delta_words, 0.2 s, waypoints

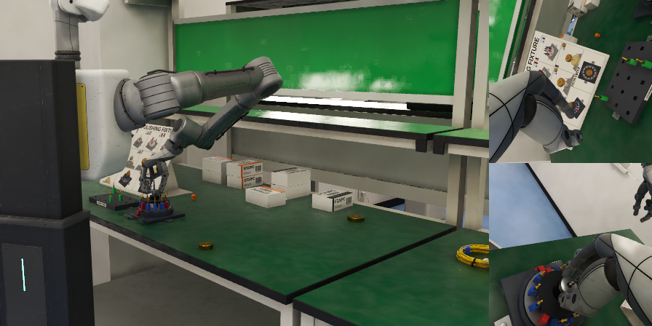R -306 420 1839, -1 100 -4, -98 0 20, 23, tips 15 32 134, 26 70 135, 7 71 135, -11 47 60. L -608 335 2042, -13 86 49, -91 9 -40, 10, tips 15 -32 134, 17 -70 135, 7 -47 80, -11 -44 71. Base. Camera 515, 0 18 98, 100 0 0

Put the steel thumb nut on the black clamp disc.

R left 2 near 3 cw 18 close 15t501510497i499493498m500494498r500499500 L right 1 up 1 close 1t500500500i500500500m500500500r500500500 B500500500
